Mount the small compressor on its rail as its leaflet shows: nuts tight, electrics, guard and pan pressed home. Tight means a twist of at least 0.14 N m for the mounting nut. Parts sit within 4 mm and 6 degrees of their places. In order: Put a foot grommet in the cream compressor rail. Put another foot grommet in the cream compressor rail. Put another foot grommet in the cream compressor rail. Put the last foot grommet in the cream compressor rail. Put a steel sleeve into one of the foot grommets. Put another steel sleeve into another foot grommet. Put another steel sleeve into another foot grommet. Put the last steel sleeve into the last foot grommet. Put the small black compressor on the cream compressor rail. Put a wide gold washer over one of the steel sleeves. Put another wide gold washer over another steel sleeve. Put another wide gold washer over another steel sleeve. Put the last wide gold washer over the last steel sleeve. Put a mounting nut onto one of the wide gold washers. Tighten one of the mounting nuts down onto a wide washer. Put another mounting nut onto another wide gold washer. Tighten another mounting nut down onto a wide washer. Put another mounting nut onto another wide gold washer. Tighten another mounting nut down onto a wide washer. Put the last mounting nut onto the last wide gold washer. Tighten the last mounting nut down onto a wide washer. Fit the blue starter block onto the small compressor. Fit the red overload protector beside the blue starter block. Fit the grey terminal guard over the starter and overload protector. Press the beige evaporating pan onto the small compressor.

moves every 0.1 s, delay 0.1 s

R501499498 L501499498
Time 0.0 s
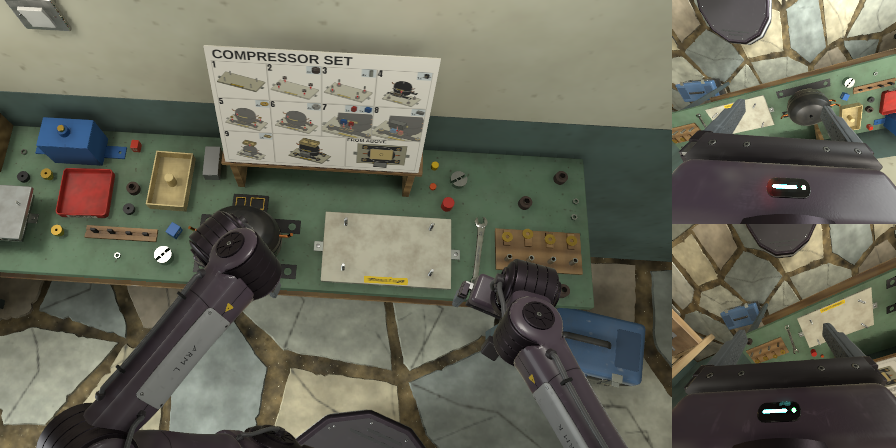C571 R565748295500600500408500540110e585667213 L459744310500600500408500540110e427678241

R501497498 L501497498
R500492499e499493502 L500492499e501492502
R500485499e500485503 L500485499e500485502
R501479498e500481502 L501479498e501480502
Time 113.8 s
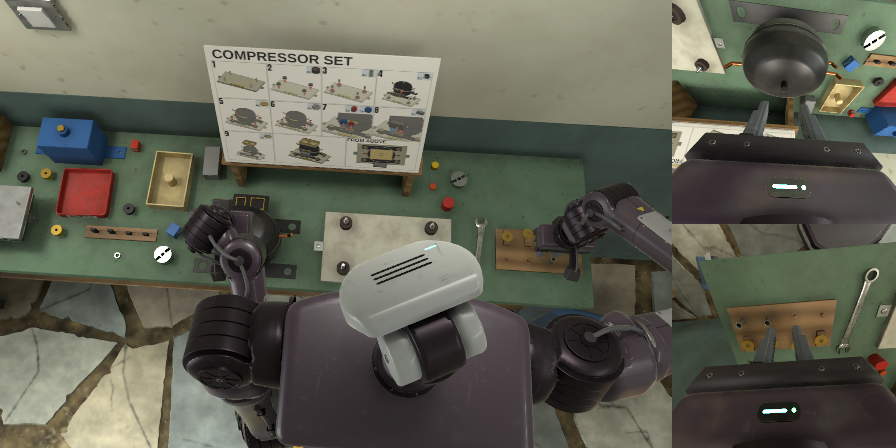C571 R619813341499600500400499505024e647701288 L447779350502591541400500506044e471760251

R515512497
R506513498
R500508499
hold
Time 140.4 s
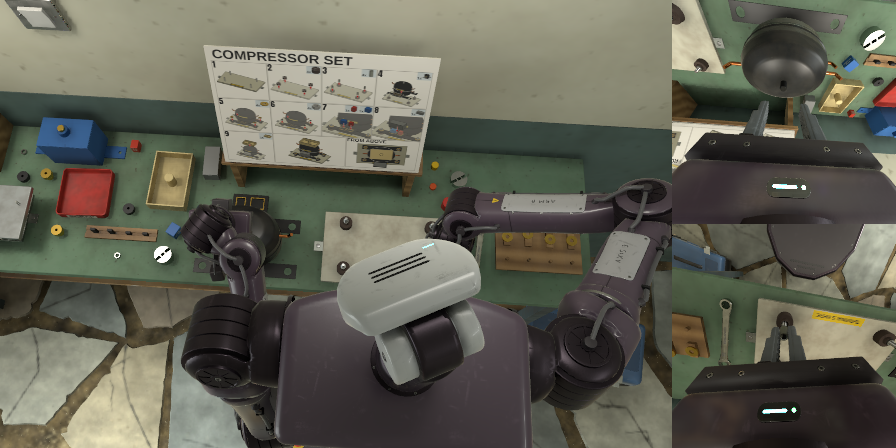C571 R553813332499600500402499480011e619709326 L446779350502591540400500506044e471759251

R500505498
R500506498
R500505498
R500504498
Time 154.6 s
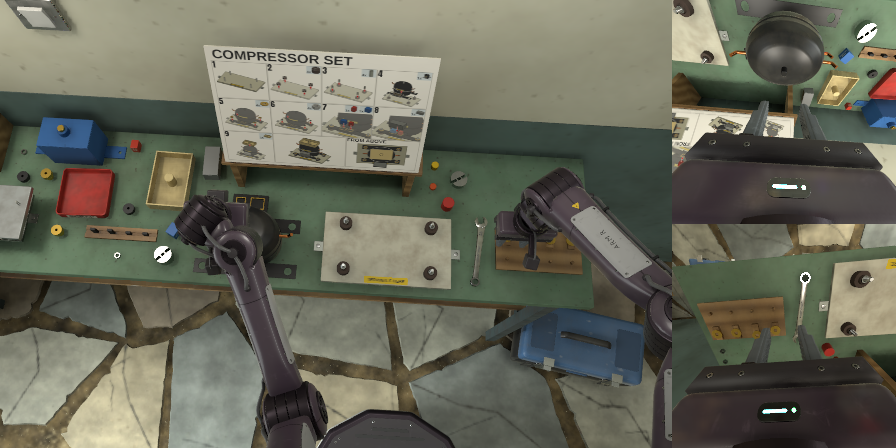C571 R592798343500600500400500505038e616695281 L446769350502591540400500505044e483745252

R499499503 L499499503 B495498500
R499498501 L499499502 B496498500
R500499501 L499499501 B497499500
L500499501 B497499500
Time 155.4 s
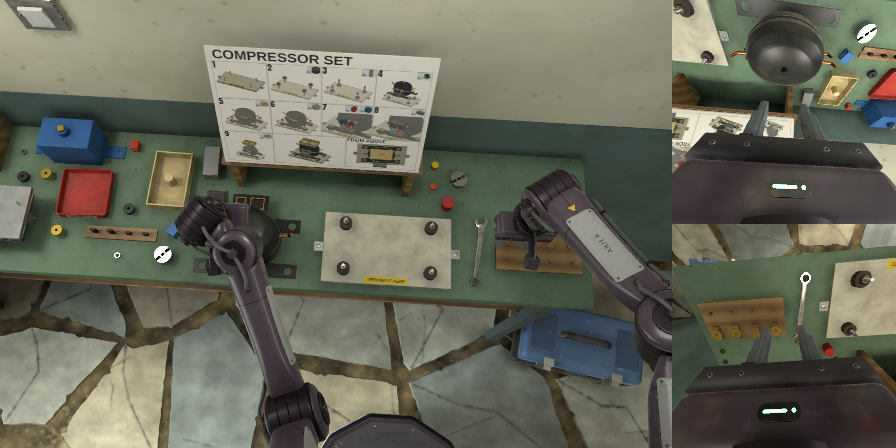C571 R593798343500600500400500505038e613695279 L446769350502591540400500505044e483744252

L500499499
hold
hold
L501500498499495498503
L501501498498490496497
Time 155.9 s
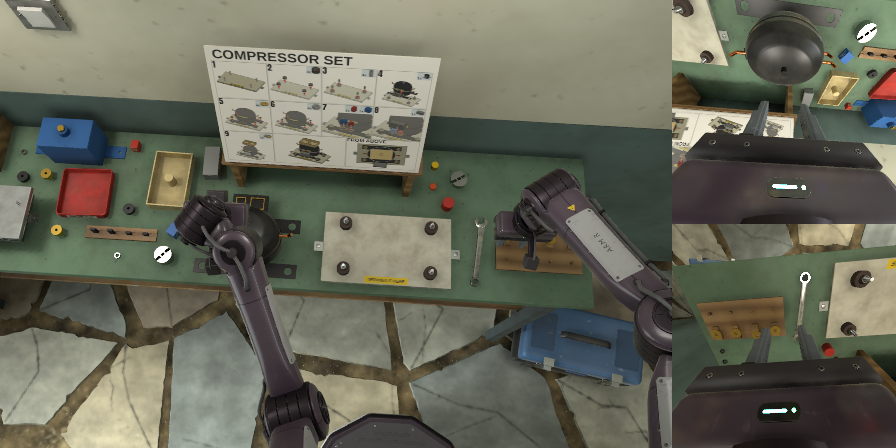C571 R593798343500600500400500505038e614695279 L446769350502591540400501504044e483744252

L501501499498487495500
L501502499498485494500
L501502498498484494500
L501502498497484494500
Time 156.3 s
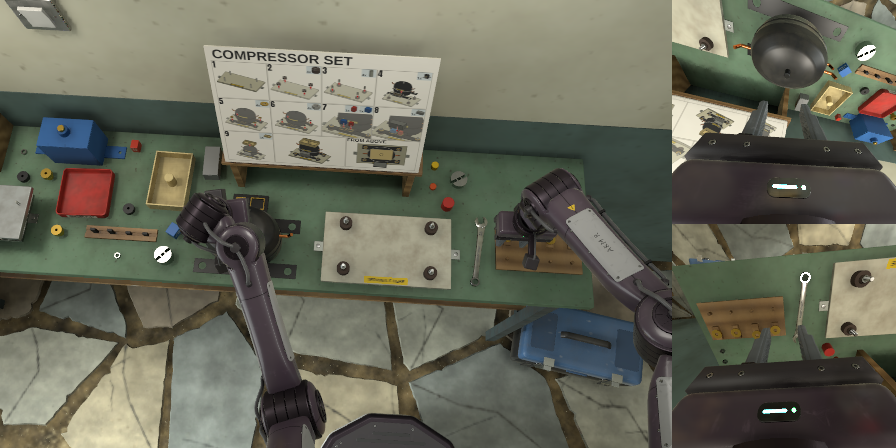C571 R593798343500600500400500505038e613695279 L446770350502593538402509483041e482743253

L501502498497484494500
L500502498498484494496
L501502498498484494500
L501502499497484494500
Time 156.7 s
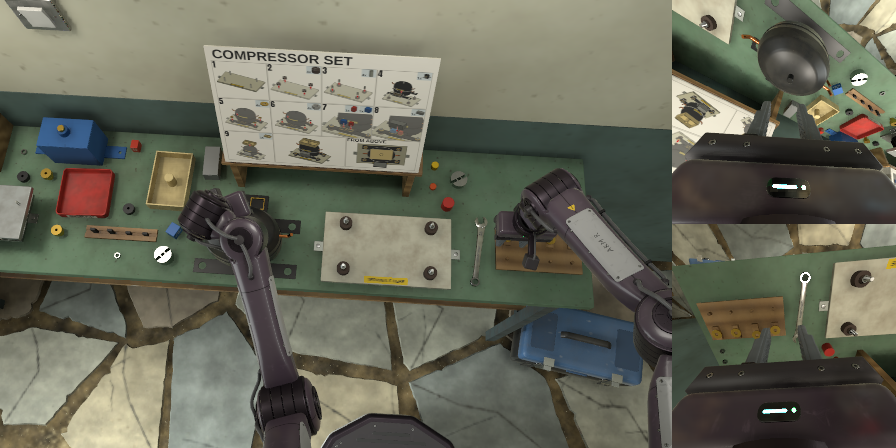C571 R593798343500600500400500505038e614695279 L447772350502594534411517458037e480742255

L500502499497484495500
L501502498498483495500
L501501498498483495500
L500501498497484495496
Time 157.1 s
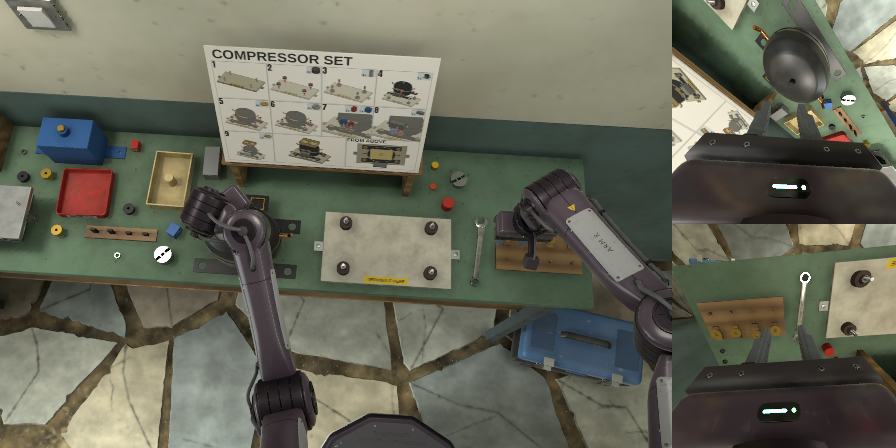C571 R593798343500600500400500505038e614695279 L447773350501595531426522436037e479740257

L501502498497484495500
L501502499498484495500
L501501499498484495500
L501501498497483496500
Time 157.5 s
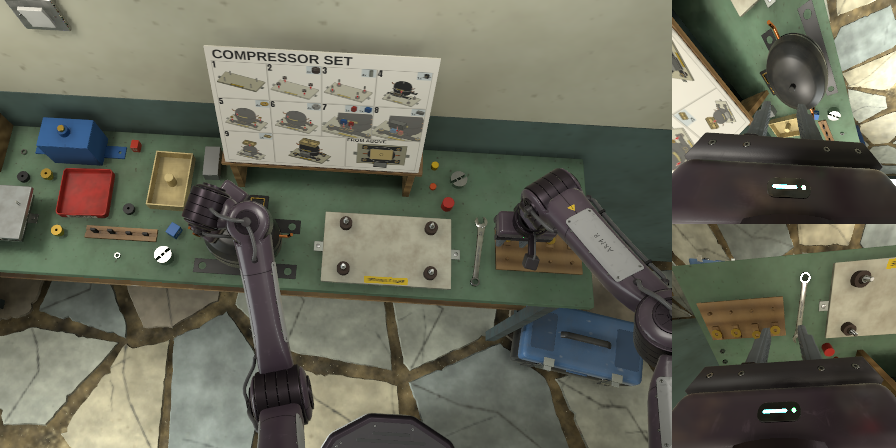C571 R593798343500600500400500505038e614695279 L447775350501596527446524419036e477738260

L500501498497483496500
L500502498498483496496
L501502498498484496500
L501501498498484496500
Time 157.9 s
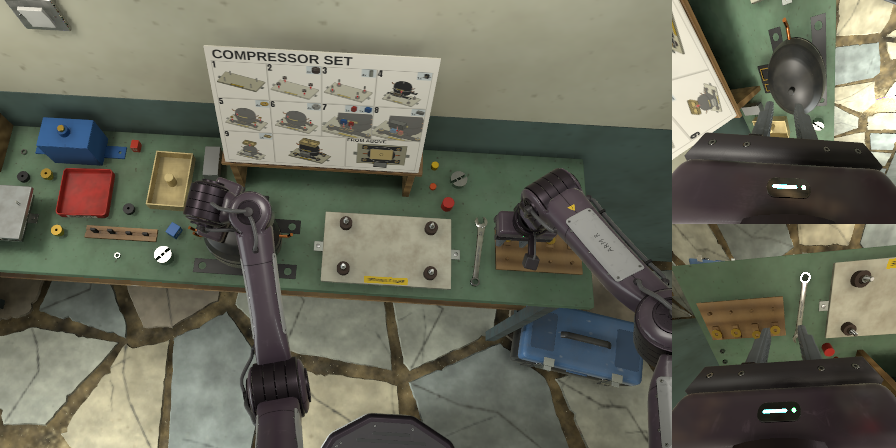C571 R592798343500600500400500505038e614695279 L447776350501597524471523407029e477736262

L501501498497483496500
L501501498497483496500e500494507
L500501498498483497500e500497503
L500501497498483497497e501496504
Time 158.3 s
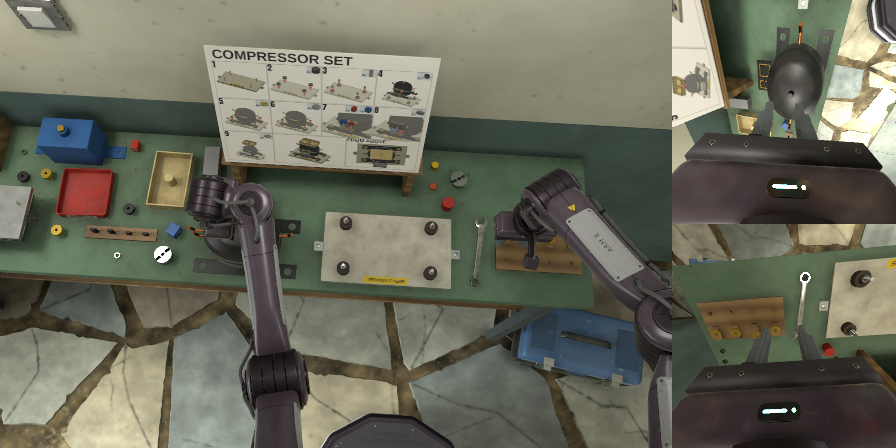C571 R593798343500600500400500505038e614695279 L447777350501598520498520402029e476734264

L501501498498483497500e501494506
L501501498498483497507e501494507
L501501498497483497500e502493508
L501501498497483497500e502492508
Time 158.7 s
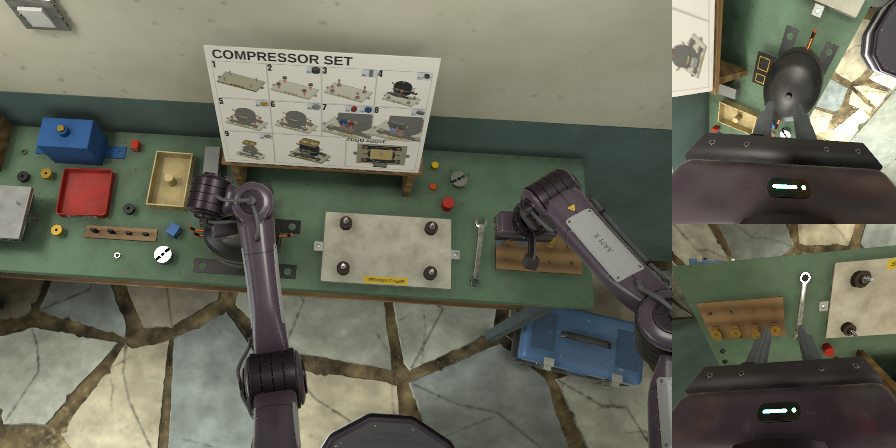C571 R593798343500600500400500505038e614695279 L447778350501599517525516405026e475733266

L500501498498483498500e502494507
L500501498498483498500e502495506
L501500498498483498500e502494506
L501501497498483498500e503493507
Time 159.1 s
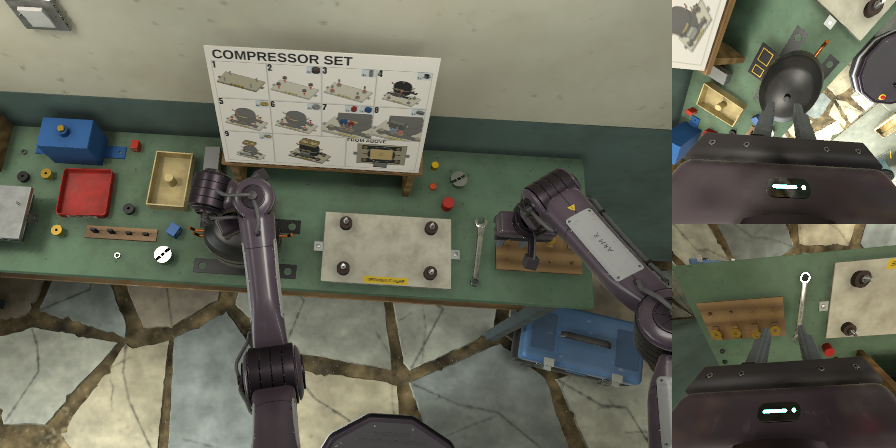C571 R593798343500600500400500505038e614695279 L447780350501599513550511414026e475731267

L501501497498483498500e503493507
L501501498498483499500e502493507
L501501498498483499500e503492508
L501501498498483498500e503491508
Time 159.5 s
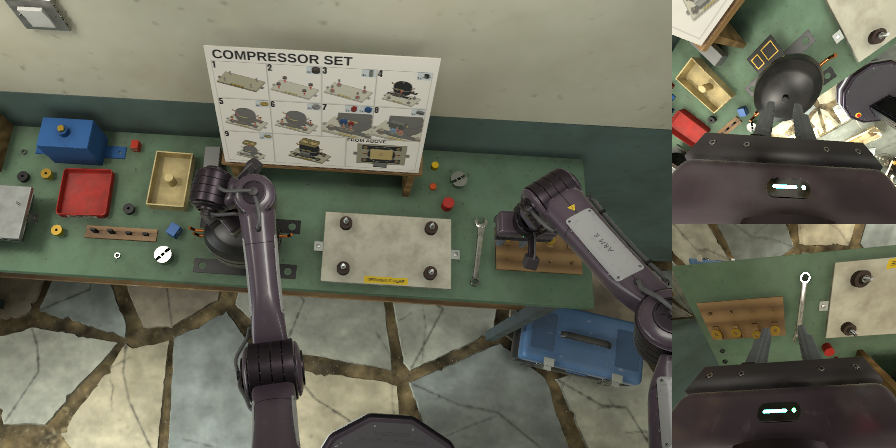C571 R592798343500600500400500505038e614695279 L447781350500600510571507430026e475729269

L501501498498483498500e502492507
L501501498497483499500e502492507
L500500497497483500500e502492507
L500500497498483500500e503492507
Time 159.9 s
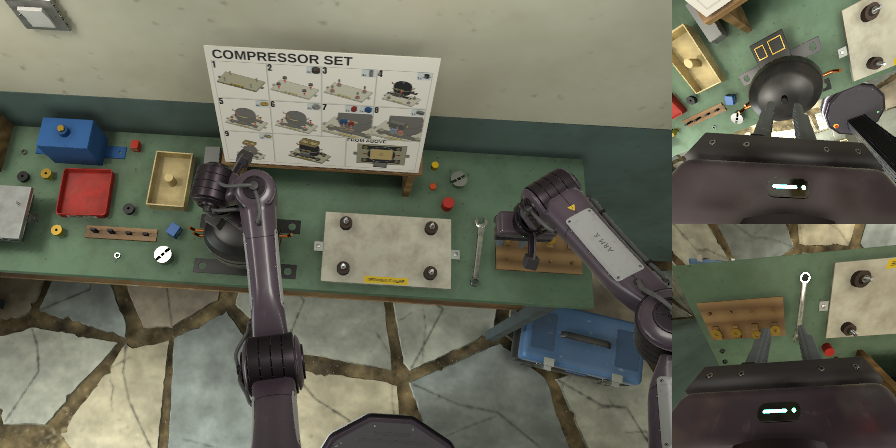C571 R593798343500600500400500505038e614695279 L447782350500600506587502452026e475727271

L501501497498483499500e504491508
L501501498498483499500
L501501498498483500500
L501502497498484500500
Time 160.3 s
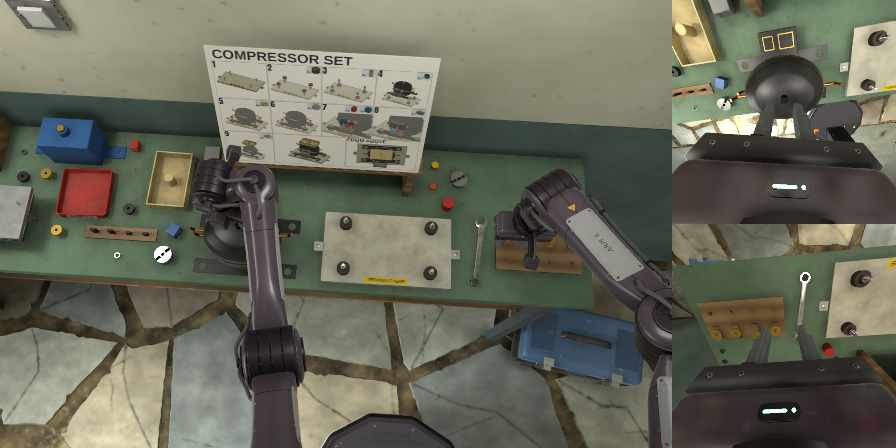C571 R593798343500600500400500505038e614695279 L447783350500600502597500477026e476723274

L501507497499488500500
L501510498499493500500
L501507498499497500500
hold
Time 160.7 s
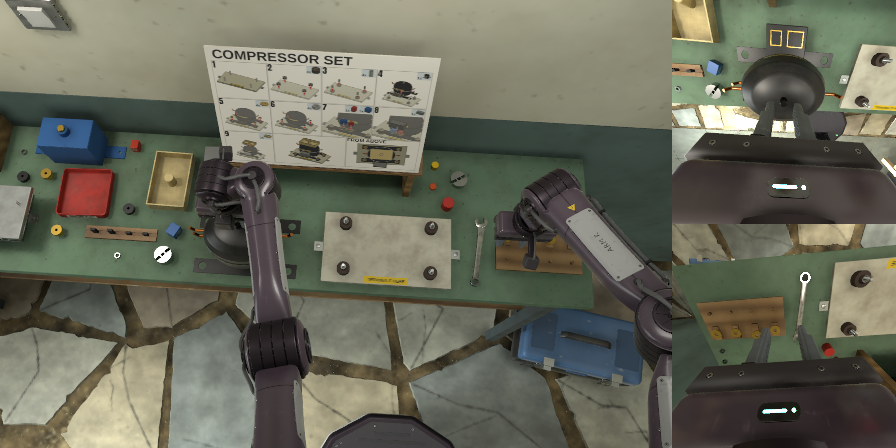C571 R593798343500600500400500505038e614695279 L447787350500600500600500492026e477722275

hold
hold
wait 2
L501498496
L501497495
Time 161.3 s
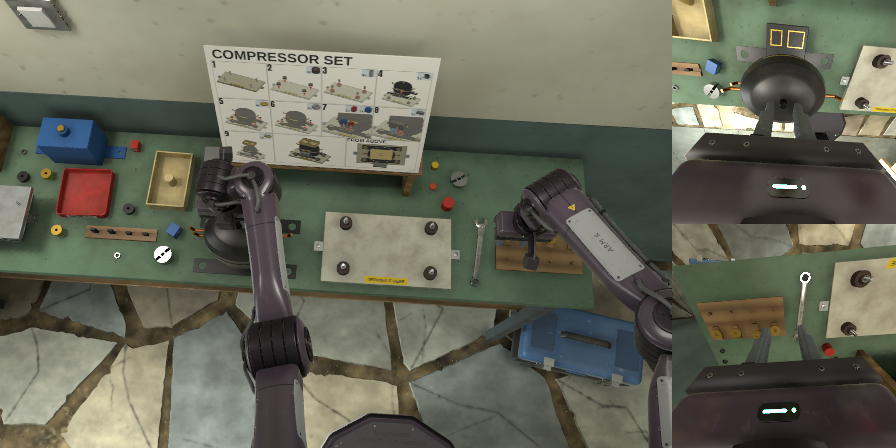C571 R593798343500600500400500505038e614695279 L447787350500600500600500492026e478722275

hold
L501498496
hold
hold
